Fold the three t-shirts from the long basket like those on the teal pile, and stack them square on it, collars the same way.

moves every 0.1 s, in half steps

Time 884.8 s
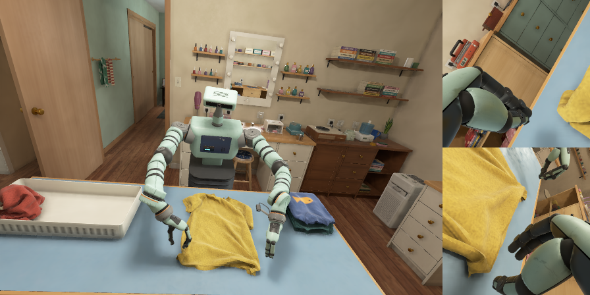C524 R475658382501597474599496488033t513517604i518562605m504562606e443613464 L565658376500596474531525592000t511460603i517459605m503459605e592622480

Lt502493498i499505498m500503499
Lt503492497i500506497m501504498
Lt503490496i499508497
Lt502493497i499506498m501503498
Lt502492497m500504498
Lt502499499i499502499m500502499
Lt502497499i499503499
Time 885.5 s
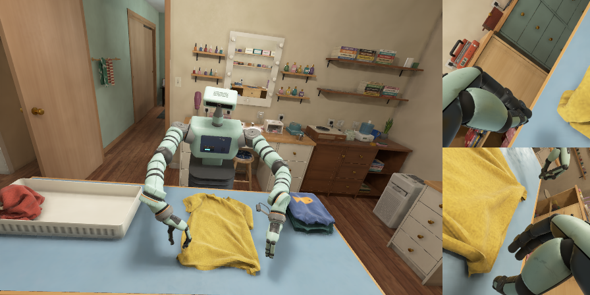C524 R475658382501597474599496488033t513517604i518562605m504562606e443613464 L565658376500596474531525592000t511461604i518459605m504458605e592622480

Lt502496499
Lt503491497i499505498m500504498
Lt502493498i500504499m500503499
Lt502496499m500502499
Lt502498499i500503499
Lt502501500i499500500m500501499
Lt502501500i500499500
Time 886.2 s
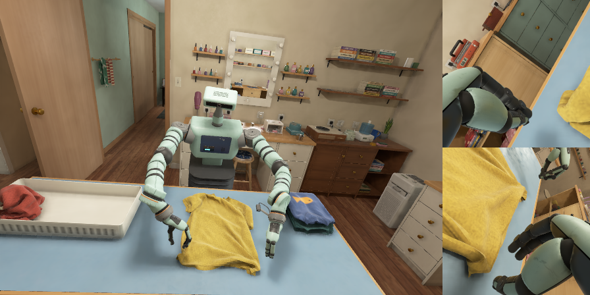C524 R475658382501597474599496488033t513517604i518562605m504562606e443613464 L565658376500596474531525592000t511462604i518459605m503458605e592622480

Lt502494498i499504498m500503499
Lt502491497i499506497m501503498
Lt502492498i499504499m501503499
Lt503495499i500502500m500502499
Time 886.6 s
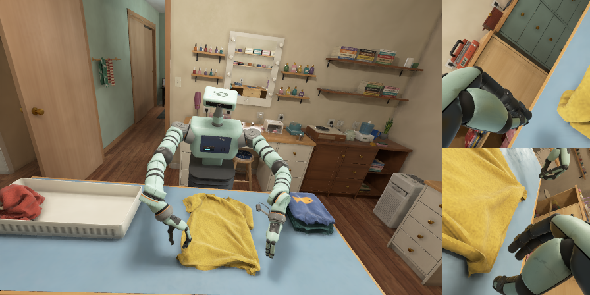C524 R475658382501597474599496488033t513517604i518562605m504562606e443613464 L565658376500596474531525592000t511461604i517461604m504458605e592622480

Lt503496499
Lt502498500i500501500m500502499
Lt502501500i500499500m500501499
Lt502502500
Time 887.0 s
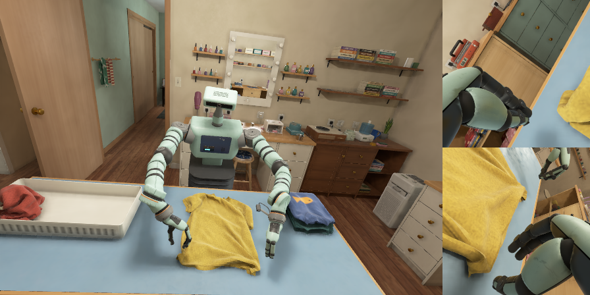C524 R475658382501597474599496488033t513517604i518562605m504562606e443613464 L565658376500596474531525592000t511462604i518458605m503458606e592622480

Lt502496498i499504498m501503498
Lt503489496i499508497m501505498
Lt503484493i498511495m501506497
Lt503486494i498510496
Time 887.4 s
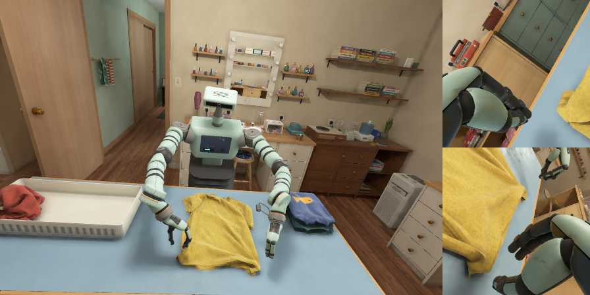C524 R475658382501597474599496488033t513517604i518562605m504562606e443613464 L565658376500596474531525592000t510459603i516460605m504458606e592622480

Lt503491496i499507497m500505497
Lm500505497
Lt504492497
Lt504490496i500507497
Lt504489496m501506497
hold
Lt504491496i500506497m501505497
Lt503494498i500505498m501504498
Lt503493497i499505498
Lt503491496i498506497m501505497
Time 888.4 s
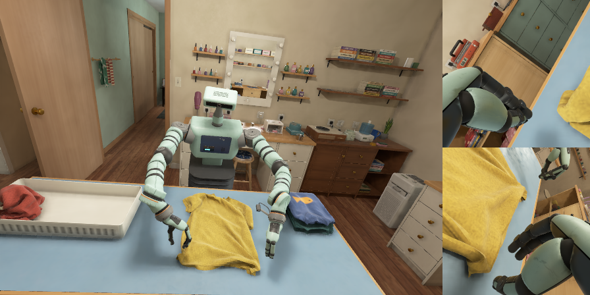C524 R475658382501597474599496488033t513517604i518562605m504562606e443613464 L565658376500596474531525592000t511459603i517460605m503457606e592622480

Lt503492497i499506498m501505498
Lt503491496i499506497
Lt503490496i499507497m500506497
Lt503492497i499506498m500505497
Lt503491497
Lt503494498i500504498m501504498
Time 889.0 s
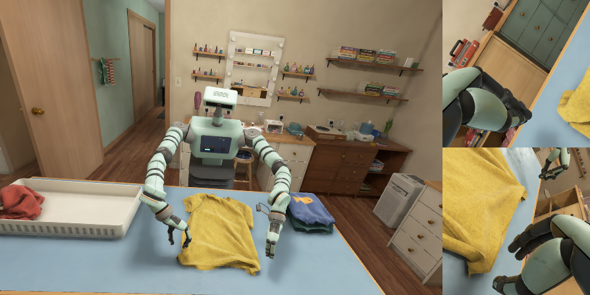C524 R475658382501597474599496488033t513517604i518562605m504562606e443613464 L565658376500596474531525592000t511459603i518461604m504457606e592622480

Lt503499500i500501500m500503499
Lt502500500i500499500m500502499
Lt502501500
Lt502501500
Lt503500500
Lt503496499i500501500m501503499
Lt503495498i500502499m501503498
Lt503496499i500501499
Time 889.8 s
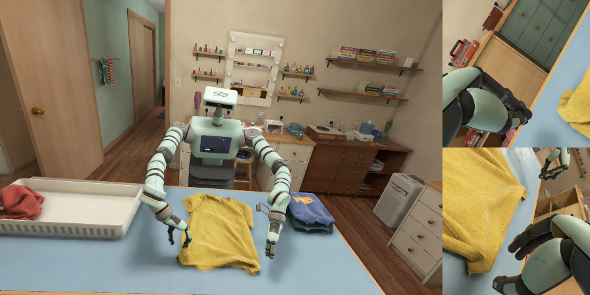C524 R475658382501597474599496488033t513517604i518562605m504562606e443613464 L565658376500596474531525592000t511460603i518461605m504457606e592622480

Li499502499m500503498
Lt504486494i498509496m500507496
hold
Lt504489496i500508497m501506497
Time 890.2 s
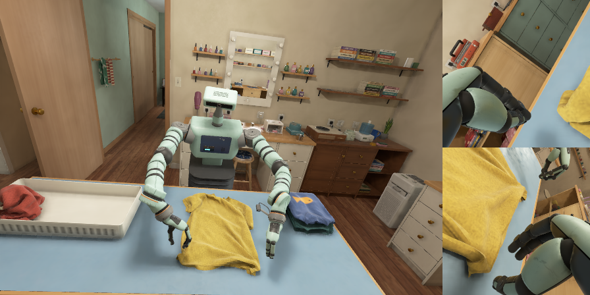C524 R475658382501597474599496488033t513517604i518562605m504562606e443613464 L565658376500596474531525592000t509459603i516461604m503457606e592622480

Lt505491496i501506497m501506497
Lt504493498i501505498m501505498
Lt502503501i500498501m500502499
Lt502501501i500499501m500502499
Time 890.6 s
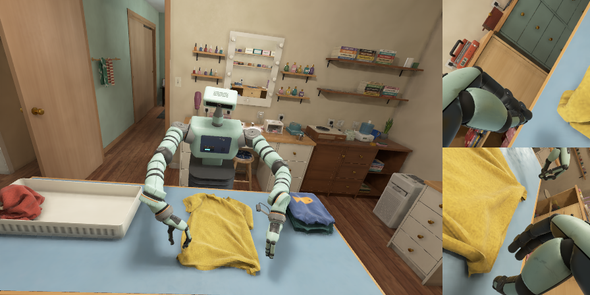C524 R475658382501597474599496488033t513517604i518562605m504562606e443613464 L565658376500596474531525592000t511460603i518461604m503457606e592622480

Lt502503501i500497501m500501499
Lt502500500i499500500m500503499
Lt503494497i499505498m501505497
Lt503494498i499505498
Lt503494498
Lt503490496i499506497m500506497
Lt503491496
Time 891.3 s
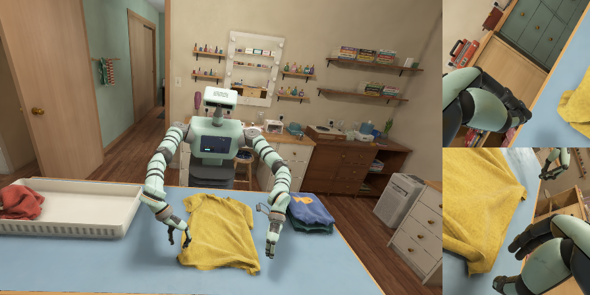C524 R475658382501597474599496488033t513517604i518562605m504562606e443613464 L565658376500596474531525592000t510459603i517461604m503457606e592622480

Lt504490496
Lt504490496i499507497
Lt504489496m501507497
Lt504490496i500507497m501506497
Lt504494497i501505498m501505497
Lt504495498i500504498m501505497
Lt503493497i499504498m501505497
Lt504488495i499507497m501507497
Lt504487494i499509496m500508496
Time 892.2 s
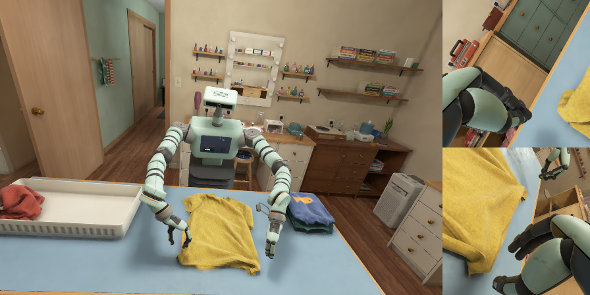C524 R475658382501597474599496488033t513517604i518562605m504562606e443613464 L565658376500596474531525592000t511458603i518461604m504456606e592622480

Lt504488495i499508496
Lt502501500i499499500m500503498
Lt502503501i499497501m501502499
Lt503491496i498505498m501506497
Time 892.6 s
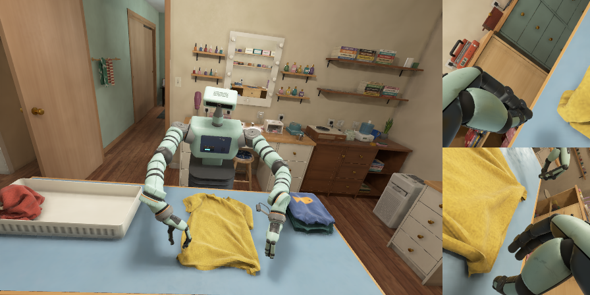C524 R475658382501597474599496488033t513517604i518562605m504562606e443613464 L565658376500596474531525592000t511459603i518461604m503457606e592622480

Lt504485494i498510496m501508496
Lt504487494i498508496m501507496
Lt502502501i499499500m501502499
Lt503498499i500501499m501503498
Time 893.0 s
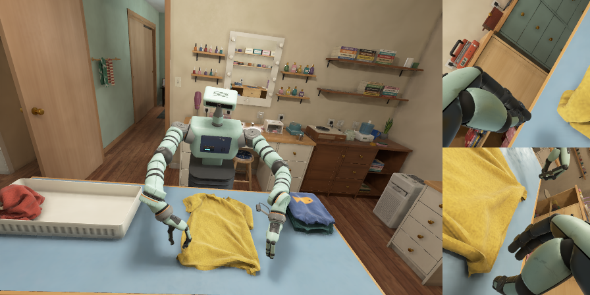C524 R475658382501597474599496488033t513517604i518562605m504562606e443613464 L565658376500596474531525592000t509458603i516461604m503457606e592622480

Lt504491497i501506498m501506497
Lt504488495i499508496m501507496
Lt504489496i499507497
Lt502504501i499497501m500502499
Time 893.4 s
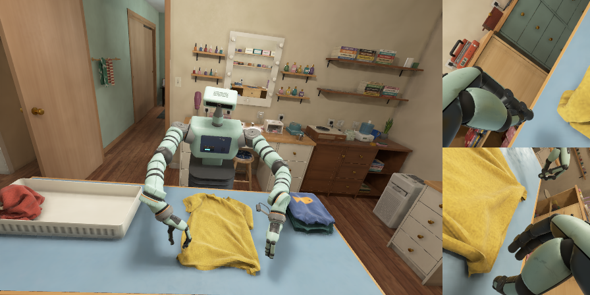C524 R475658382501597474599496488033t513517604i518562605m504562606e443613464 L565658376500596474531525592000t511458603i519463604m503457606e592622480

Li498496501
hold
Lt502498500i499501500m501504499
Lt503491497i499505498m501506497
Lt503493498i500504499m501505498
Lt503499500i500501500m500503498
Lt503500500i500499500
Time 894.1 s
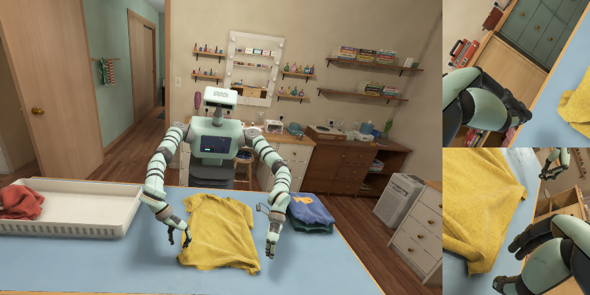C524 R475658382501597474599496488033t513517604i518562605m504562606e443613464 L565658376500596474531525592000t510459603i518462604m503457606e592622480

Lt502503501i500497501m500502499
Lt503496499i500502499m501504498
Lt503492497i499505498m501506497
L497498503500504496500t503494497i499504498m501505497
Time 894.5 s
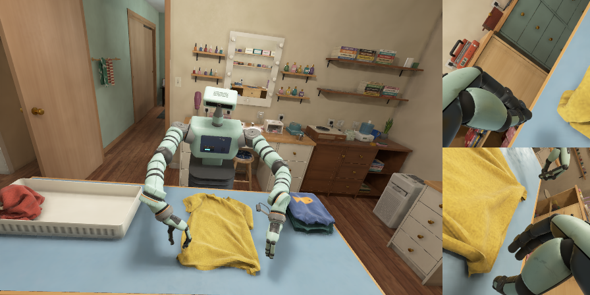C524 R475658382501597474599496488033t513517604i518562605m504562606e443613464 L565658376500596474532525592000t511458603i517461604m503456606e592622480

L488502502496512490500t503501499i500498500m500500498
L483504500493520484500t502507501i500494501m500498499
L483506500494522483500t502515502i501487501m500491500
L485506500494522483500t502511503i500491502m500497500
